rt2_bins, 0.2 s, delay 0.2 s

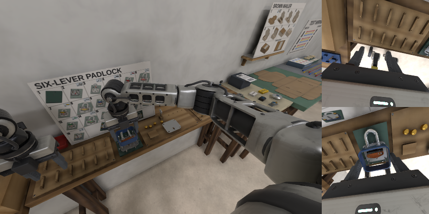R 469 -38 73, 0 0 -100, 6 -100 0, 80. L 412 208 92, 0 0 -100, 6 -100 0, 61. Base. Camera 117 -36 487, 70 -32 -64, -42 -91 0

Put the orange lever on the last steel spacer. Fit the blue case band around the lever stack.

0 128 128 120 128 128 128 85 128 128 128 128 128 128 113 128 128 128
